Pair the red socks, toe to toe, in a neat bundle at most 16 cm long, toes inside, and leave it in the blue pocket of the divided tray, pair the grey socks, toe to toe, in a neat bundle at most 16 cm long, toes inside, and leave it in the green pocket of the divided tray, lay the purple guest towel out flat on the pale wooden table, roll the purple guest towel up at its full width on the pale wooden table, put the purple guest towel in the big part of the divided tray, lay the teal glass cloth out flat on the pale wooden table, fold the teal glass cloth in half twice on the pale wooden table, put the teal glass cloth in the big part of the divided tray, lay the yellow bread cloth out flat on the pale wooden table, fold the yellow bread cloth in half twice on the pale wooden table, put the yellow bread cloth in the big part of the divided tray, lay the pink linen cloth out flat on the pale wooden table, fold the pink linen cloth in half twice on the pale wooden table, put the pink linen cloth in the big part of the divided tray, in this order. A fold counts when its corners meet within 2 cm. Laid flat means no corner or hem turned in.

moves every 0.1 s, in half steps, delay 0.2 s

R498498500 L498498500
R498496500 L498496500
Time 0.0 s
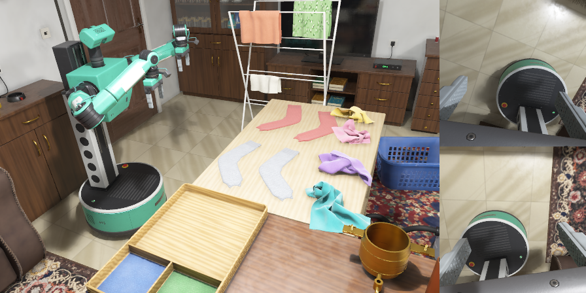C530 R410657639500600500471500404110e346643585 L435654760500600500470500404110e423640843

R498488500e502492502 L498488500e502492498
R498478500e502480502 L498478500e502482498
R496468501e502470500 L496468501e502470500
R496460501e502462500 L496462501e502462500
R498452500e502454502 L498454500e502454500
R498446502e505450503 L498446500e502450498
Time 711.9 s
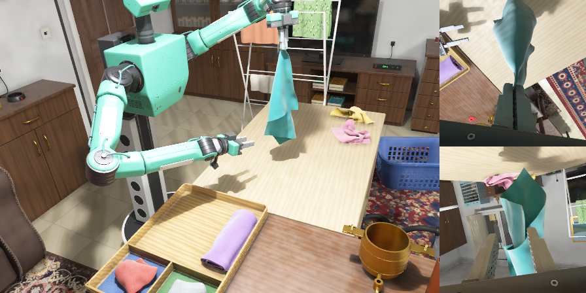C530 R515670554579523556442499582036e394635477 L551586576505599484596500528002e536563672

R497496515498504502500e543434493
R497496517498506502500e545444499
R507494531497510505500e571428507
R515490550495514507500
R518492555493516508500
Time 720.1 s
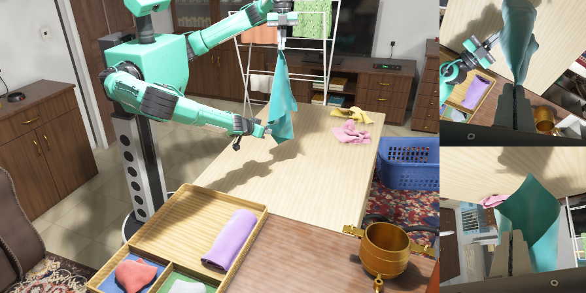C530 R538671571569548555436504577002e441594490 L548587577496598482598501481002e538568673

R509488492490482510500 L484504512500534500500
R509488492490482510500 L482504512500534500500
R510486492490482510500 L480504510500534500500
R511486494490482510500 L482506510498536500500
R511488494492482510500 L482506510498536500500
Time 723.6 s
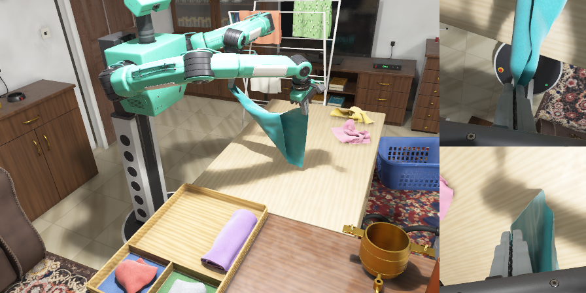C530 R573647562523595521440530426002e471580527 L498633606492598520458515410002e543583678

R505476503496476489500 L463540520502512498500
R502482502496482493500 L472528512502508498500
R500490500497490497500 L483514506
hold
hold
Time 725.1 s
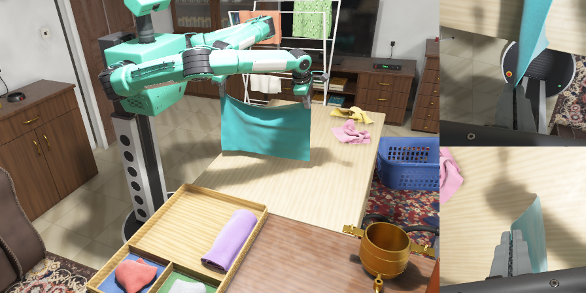C530 R575642563526594521458531415002e471579527 L490642610497597522450518415002e543585674

hold
hold
hold
hold
hold
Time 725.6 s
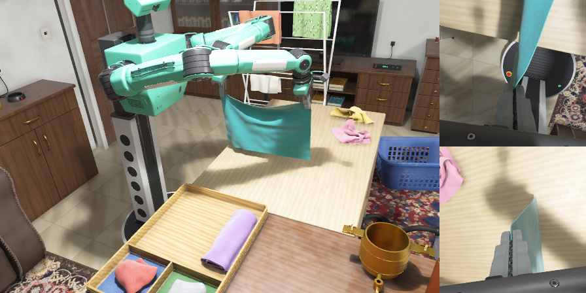C530 R575642563526594521458531415002e471579527 L490642610497597522450518415002e543585674

hold
hold
hold
hold
hold
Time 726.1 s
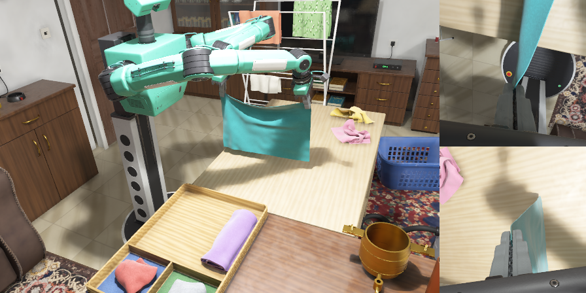C530 R575642563526594521458531415002e471579527 L490642610497597522450518415002e543585674

hold
hold
hold
hold
hold
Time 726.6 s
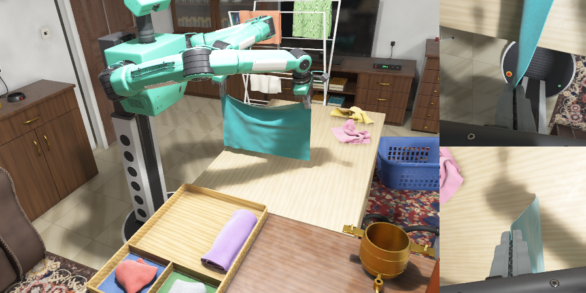C530 R575642563526594521458531415002e471579527 L490642610497597522450518415002e543585674

hold
hold
hold
hold
hold
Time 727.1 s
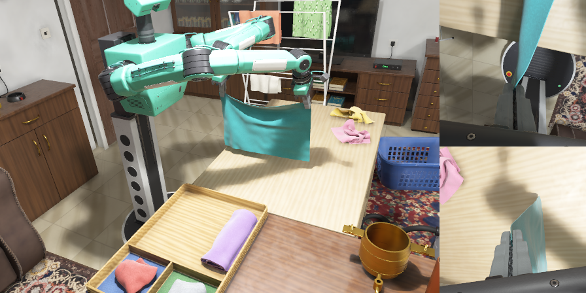C530 R575642563526594521458531415002e471579527 L490642610497597522450518415002e543585674

hold
hold
hold
hold
hold
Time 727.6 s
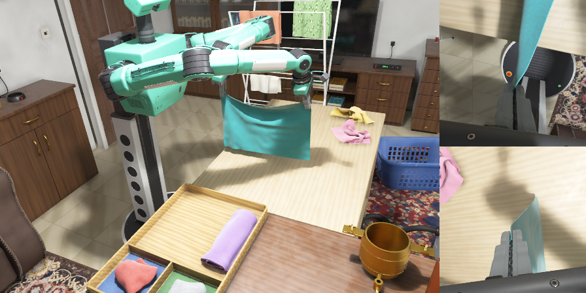C530 R575642563526594521458531415002e471579527 L490642610497597522450518415002e543585674

hold
hold
hold
hold
hold
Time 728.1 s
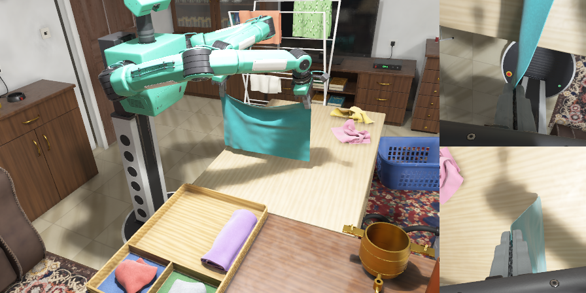C530 R575642563526594521458531415002e471579527 L490642610497597522450518415002e543585674

hold
hold
hold
hold
hold
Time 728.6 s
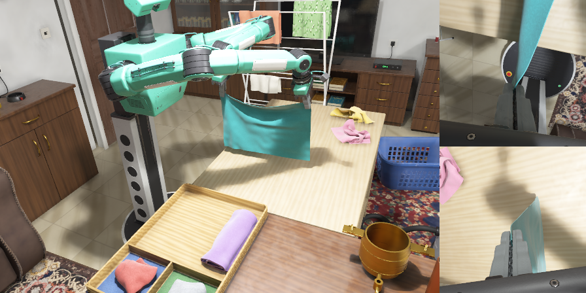C530 R575642563526594521458531415002e471579527 L490642610497597522450518415002e543585674

Le503522497
Le507542496
Le509552494
R498500500 L498502500e505540493
R498510500502498498500 L498510500502502498500e501516494
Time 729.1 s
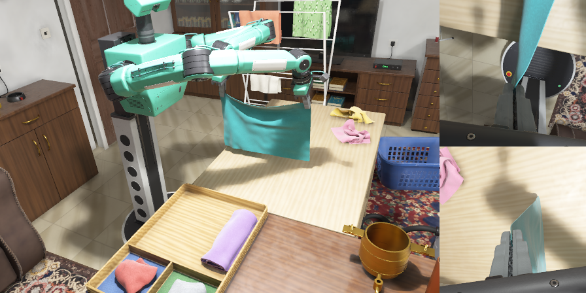C530 R575642563526594521458531415002e471579527 L490642610496597522450517415002e545591674

R500522498 L498520498503502497500e500504492
R502532491503500497500 L497532495505502497500e501508485
R502540489503500497500 L496544493505502497500
R502544489503498497500 L496548493505502497500
R500540490503498497500 L496544491505500495500
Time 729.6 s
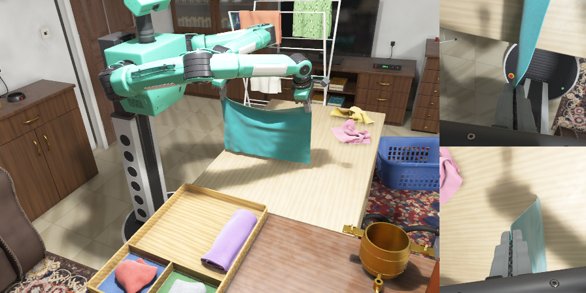C530 R576649562527593523459533415002e471583525 L490649609499597525450521416002e545595670

R494538489503500497500 L494540489503500495500
R488538484503500497500 L488538484503502497500
R486538481 L488536480503502497500
R484538475503498497500 L485538479503500497500
R484538473 L482538475501500496500
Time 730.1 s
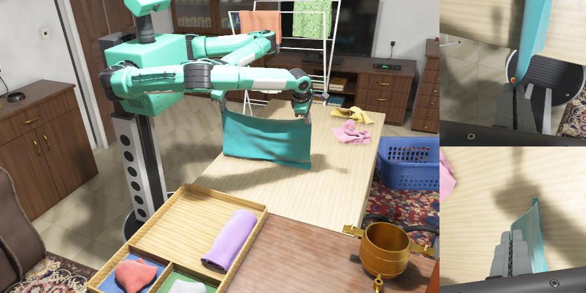C530 R575659558529592526460536416002e470589521 L489660606502596529450526417002e544601663

R482536471504500499500 L479536470501500496500
R479536470504500499500 L476534464503502497500
R476536466 L474536465503502497500
R476534464503500497500e486522474 L476536464
R476532464 L478536464502500498500
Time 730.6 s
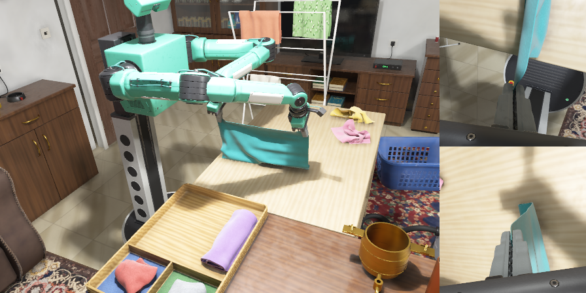C530 R570670550530591529461539417002e466595513 L484670597505595532450530419002e541607650

R476532466504498499500 L480534463503500497500e479514449
R478532464504498499500 L482532463503500495500
R478532462 L480532463
R478534466504500499500 L478532466502502498500
R481530467 L481530469502502498500
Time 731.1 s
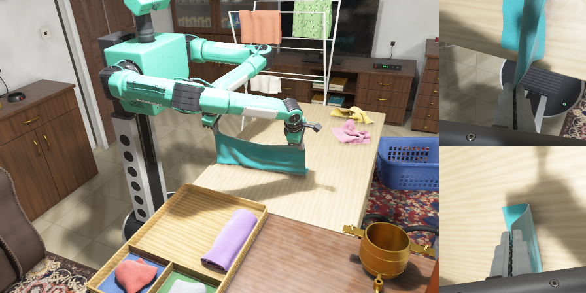C530 R565679540531590532462542418002e461600506 L479679587507594534451533419002e535611637

R479532470503500497500 L484530471502500498500
R479532470 L482532471502500498500
R480534472502498500500 L480532472501500496500
R484532473 L482534471
R484532473 L483534469502500498500
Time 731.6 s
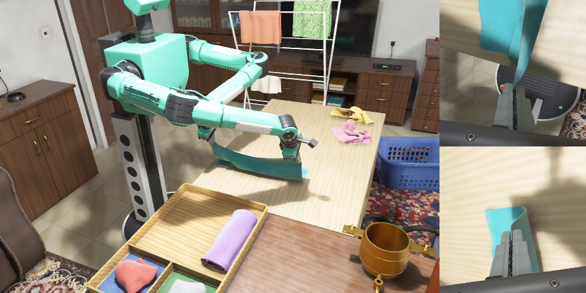C530 R560688532531589534462545419002e456607500 L474688579510593536452536420002e529617627

R484532471 L483536469
R481532467502500500500 L481534469500502498500
R479534470 L482532471499502496500
R480532474502500500500 L482530473
R480530474 L482530473502500498500
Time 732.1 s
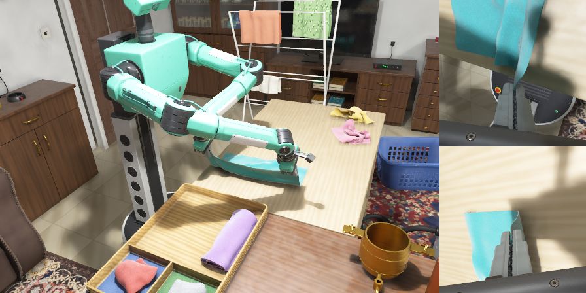C530 R555697523531588535463546419002e452613497 L470697571512592537452537421002e522622619

R482526473 L482528471
R482526473502500500500 L482528473502500498500
R482528471 L484528475
R482526473 L485524477502500498500
R485522477 L483522477500500498500e472532482
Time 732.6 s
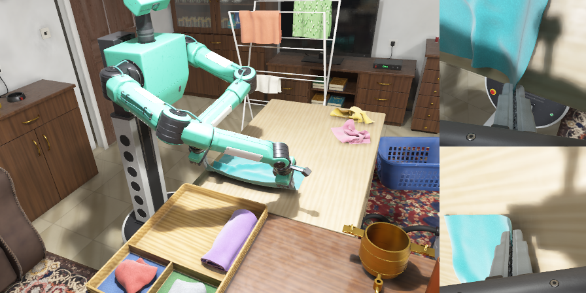C530 R551705516531588537463547420002e448619495 L466705563513592538453540421002e514627611

R487516478502500500500e500516500 L483520477499500496500e472532482
R487516478 L482516475
R487514478 L484514475499500496500
R487514478500500502500 L487514476
R487512478 L489514478497500497500
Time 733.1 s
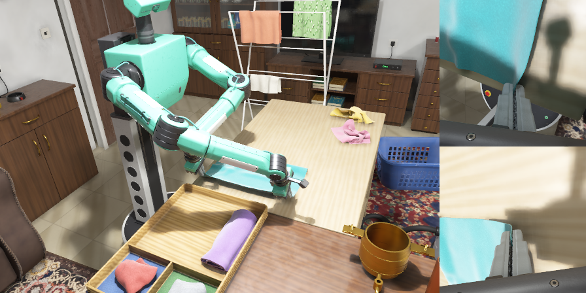C530 R548710509531587538463548420002e446623493 L461710556515591538454541421002e506633606

R488510480 L490512482
R488508484 L489508488498502498500
R492504491 L490504492
R496500499 L495502497500500498500
hold
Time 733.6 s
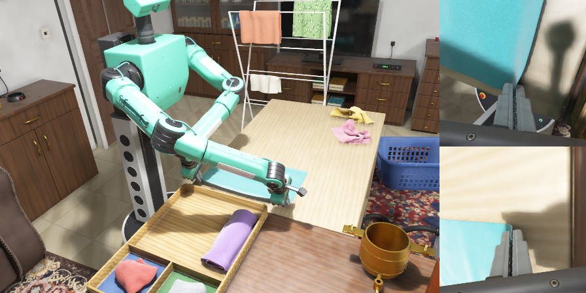C530 R545713504530587538462547421002e444625493 L459713551517591537454540421002e501634603

R498498502
hold
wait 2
R501496504 L501496506
R501496506
L501498504
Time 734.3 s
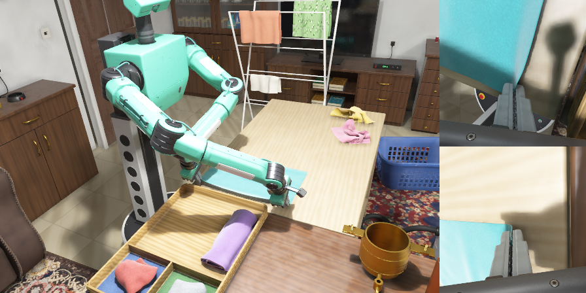C530 R545714504530588538462547421002e444625493 L459714551518591537454541421002e501634603

hold
hold
hold
hold
R498496502500500502514 L501498504500500500515
R498492500500500502532 L501496504498500500532
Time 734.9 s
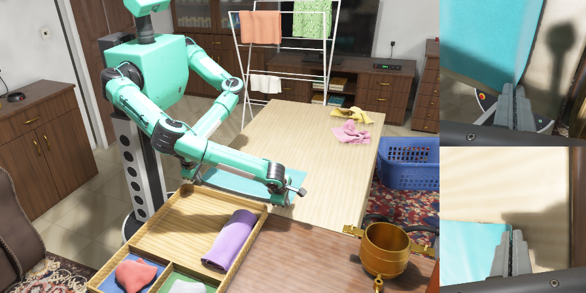C530 R545713504530588538462547421002e444625493 L459714551518591537454541421002e501634603

R498488500 L499490504
R498484498500500500513 L498484502498498502508
R496476499497502503500 L498476502495498503500
R495468497495502503500 L501470504493500504500
R495460497493500504500 L499462506491500506500
